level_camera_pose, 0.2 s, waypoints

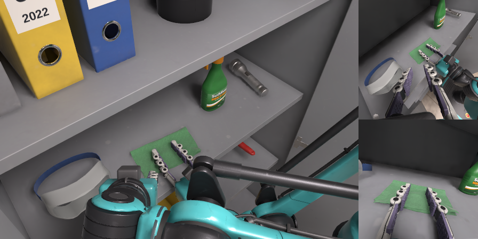R -33 653 504, -51 8 86, 86 0 51, 44. L -77 529 343, 0 70 71, 100 0 1, 32. Camera 1773, 0 72 69, 100 0 0
R492663376449508586586500551044 L481632336500570571600500501032

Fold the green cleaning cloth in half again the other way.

R491664376449509586586500551034
